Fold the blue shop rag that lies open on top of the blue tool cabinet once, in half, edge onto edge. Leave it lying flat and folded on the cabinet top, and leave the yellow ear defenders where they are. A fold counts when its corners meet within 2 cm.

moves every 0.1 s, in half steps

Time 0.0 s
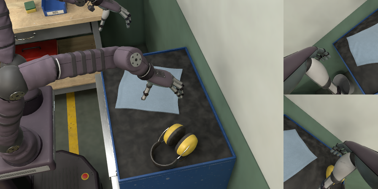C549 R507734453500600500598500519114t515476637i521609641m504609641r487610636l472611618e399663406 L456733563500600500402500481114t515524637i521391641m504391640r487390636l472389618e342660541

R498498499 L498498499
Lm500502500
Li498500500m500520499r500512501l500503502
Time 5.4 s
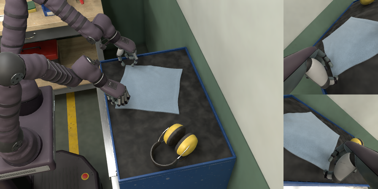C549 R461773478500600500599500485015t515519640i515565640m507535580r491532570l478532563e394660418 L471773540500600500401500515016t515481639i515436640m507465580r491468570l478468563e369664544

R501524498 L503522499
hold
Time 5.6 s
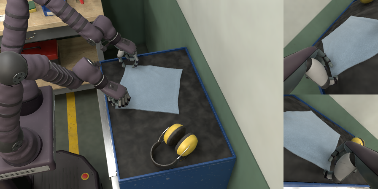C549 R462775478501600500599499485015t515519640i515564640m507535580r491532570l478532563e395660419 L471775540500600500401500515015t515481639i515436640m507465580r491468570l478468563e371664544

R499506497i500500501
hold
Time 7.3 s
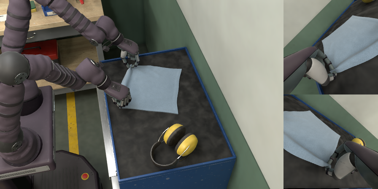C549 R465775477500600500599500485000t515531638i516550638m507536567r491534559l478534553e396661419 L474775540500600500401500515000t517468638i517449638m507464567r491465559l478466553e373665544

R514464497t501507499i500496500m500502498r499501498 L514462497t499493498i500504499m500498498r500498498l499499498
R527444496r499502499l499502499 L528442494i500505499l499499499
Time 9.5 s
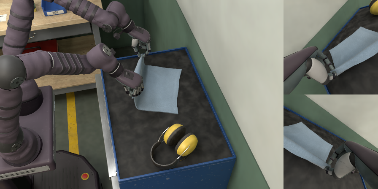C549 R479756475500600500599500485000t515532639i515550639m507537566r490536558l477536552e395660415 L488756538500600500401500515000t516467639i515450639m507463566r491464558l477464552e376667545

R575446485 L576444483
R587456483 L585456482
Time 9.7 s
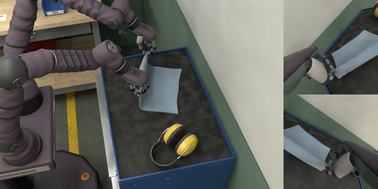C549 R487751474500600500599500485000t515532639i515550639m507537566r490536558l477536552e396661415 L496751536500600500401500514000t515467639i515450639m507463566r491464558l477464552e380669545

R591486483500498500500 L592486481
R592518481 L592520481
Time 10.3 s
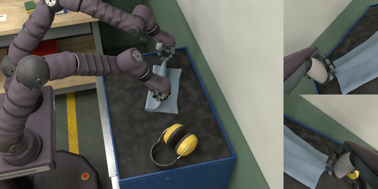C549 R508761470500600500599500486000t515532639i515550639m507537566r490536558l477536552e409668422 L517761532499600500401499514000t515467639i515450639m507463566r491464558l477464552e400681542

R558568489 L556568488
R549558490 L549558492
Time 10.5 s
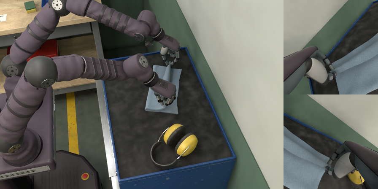C549 R514767469500600500599500486000t515532639i515550639m507537566r490536558l477536552e414671424 L522767531499600500401499514000t515467639i515450639m507463566r491464558l477464552e406686542

R540546492 L538546492
R529534492 L529534492
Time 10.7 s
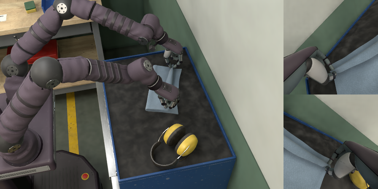C549 R516770469500600500599500486000t515532639i515550639m507537566r490536558l477536552e417673426 L525770531499600500401499514000t515467639i515450639m507463566r491464558l477464552e410689541

R517520494 L517520494
hold
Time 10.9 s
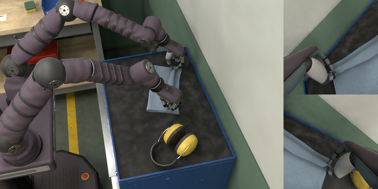C549 R518772468500600500599500486000t515532639i515550639m507537566r490536558l477536552e419675427 L527772530500600500401500514000t515467639i515450639m507463566r491464558l477464552e412692540

R501502498
hold
hold
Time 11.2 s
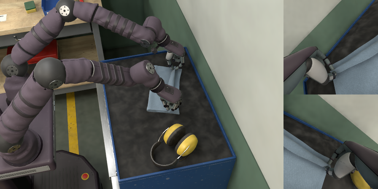C549 R519773468500600500599500486000t515532639i515550639m507537566r490536558l477536552e419675427 L527772530500600500401500514000t515467639i515450639m507463566r491464558l477464552e412692540

hold
R503496499t501508498i501494498m500500501l500499501 L503498499t500492498i501507498m500500501r500500501l500500501
R507494499t501502499i501500500m500497504r501498505l501498504 L507496499t500498499i501501499m500502504r500502505l500502504
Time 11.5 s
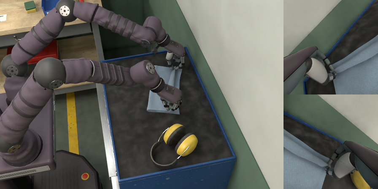C549 R519772468500600500599500486000t515532639i515550639m507537566r490536558l477535552e419675427 L528772530500600500401500514000t515467639i515449640m507463566r491464558l477464552e412692540

R512490496t501489500i500513501m500499507r501497509l501496509 L512490498t500512501i500488501m500502508r500504508l501503508
R517484496t500493500i499509501m500499508r500499508l500498507 L516484498t500507501i500492501m500501512r500502507l500501507
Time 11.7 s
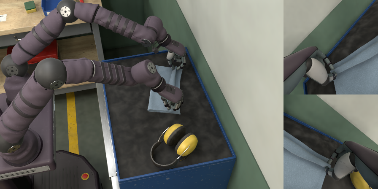C549 R520772468500600500599500486000t515530639i516552639m507535570r491534562l478533556e420676427 L528772530500600500401500514000t515469639i516447639m507465570r491466562l477466556e413693540

R512472496t500481500i499519501m500500508r500499507l500499506 L512472496t499520500i499481501m500500509r500501507l500501506
R505458498t500494501i500506501m500500507r500498505l500499503 L505458498t500506500i500495501m500500506r500501505l500501504
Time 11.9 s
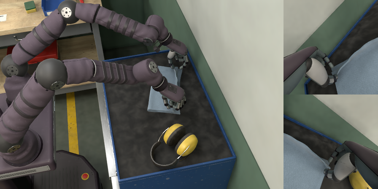C549 R522770468500600500599500486016t515519639i515565640m507535576r491534568l478532561e420676427 L530770530500600500401500514016t515481640i515435641m507465578r491467568l477467561e414694539

R491438496t500490500i500509500r500498503 L492436499t500510500i500491500
R475422492t500495500i500505500r500499501 L474418500t500504500i500496500
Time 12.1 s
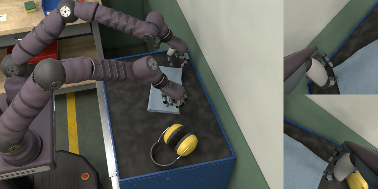C549 R521766468500600500599500486019t515517640i515567641m507535579r491532570l478532562e419675426 L530766530500600500401500514019t515483640i515434641m507465579r491468570l478468563e413693539

R453410483t500483500i500517500m500500501 L450410501t500516500i500483500
R433408473t500496500i500504500 L426408502t500503500i500497500
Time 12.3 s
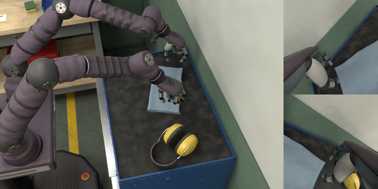C549 R517757466500600500599500486035t515506640i515577641m507535579r491532570l478531562e415672423 L526757530500600500401500514033t515492640i515423641m507465580r491468570l478468563e409689540

R416414462t500488500i500512500 L407414506t500512500i500488500
R404424455t500495500i500505500 L394424507t500505500i500495500
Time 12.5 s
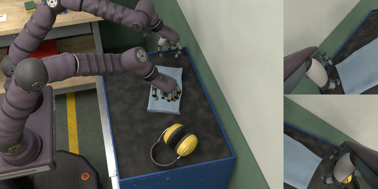C549 R512752464501600500599499486035t515506640i515578641m507535580r491532570l478531562e409667418 L520752531501600500401501514033t515493640i515423641m507465580r491468570l478468563e402682541

R397436450t500482500i500518500 L385436507t500518500i500482500
R394446446t500493500i500504500 L380446508t500506500i500497499
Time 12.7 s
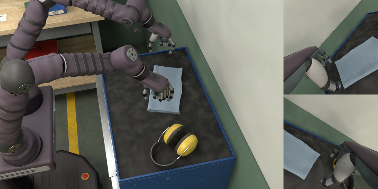C549 R502745459501600500599499486053t515494640i515590641m507535580r491532570l478531562e402663413 L509745531501600500401501514051t515504640i515411641m507465580r491468570l478468563e393675542

R394454446t500487500i500512500 L383454507t500512499i500488499
R396462447t500485498i500518500 L387462508t500517498i500481500
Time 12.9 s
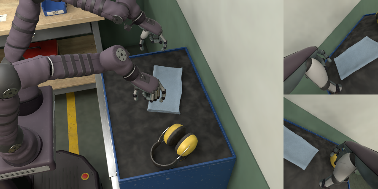C549 R493741455501600500599499486060t515489640i515594641m507535580r491532570l478531562e394660406 L499741532501600500401501514057t515509640i515408641m507465580r491468570l478468563e384670543

R410470455t500485498 L403470506t500518497i500479500
R431478463t500490497 L423478503
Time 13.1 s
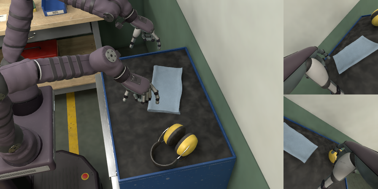C549 R486739451501600500599499486078t515478638i515608641m507535580r491532570l478531562e387659400 L491739533501600500401501514079t515522638i515392641m507465580r491468570l478468563e376666543

R458488476 L452486502t500504499
hold
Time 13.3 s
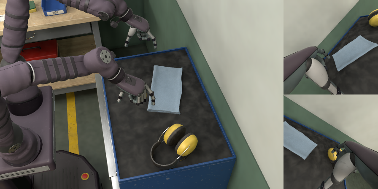C549 R483738449501600500599499486081t515476637i515609641m507535580r491532570l478531562e383659397 L487738533501600500401501514082t515525637i515391641m507465580r491468570l478468563e371664543

R491498496
L496498499
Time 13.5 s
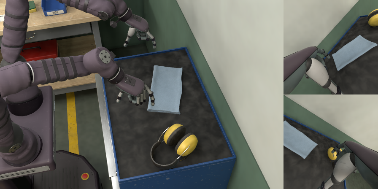C549 R482738449500600500599500486082t515475637i515609641m507535580r491532570l478531562e382659397 L487738533500600500401500514082t515525637i515390641m507465580r491468570l478468563e370664543

hold
hold
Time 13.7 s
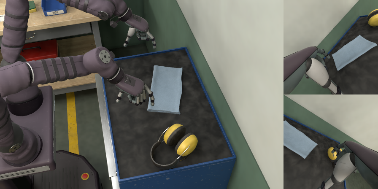C549 R482738449500600500599500486082t515475637i515609641m507535580r491532570l478531562e382659396 L487738533500600500401500514082t515525637i515390641m507465580r491468570l478468563e370664543

hold
hold
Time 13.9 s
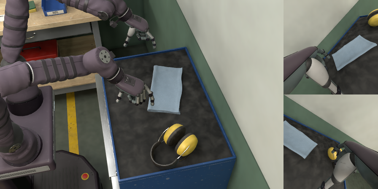C549 R482738449500600500599500486082t515475637i515609641m507535580r491532570l478531562e382659396 L487738533500600500401500514082t515525637i515390641m507465580r491468570l478468563e370664543

hold
hold
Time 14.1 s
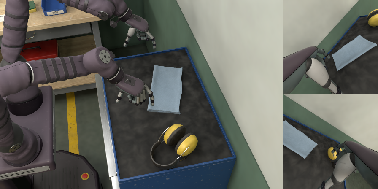C549 R482738449500600500599500486082t515475637i515609641m507535580r491532570l478531562e382659396 L487738533500600500401500514082t515525637i515390641m507465580r491468570l478468563e370664543

done
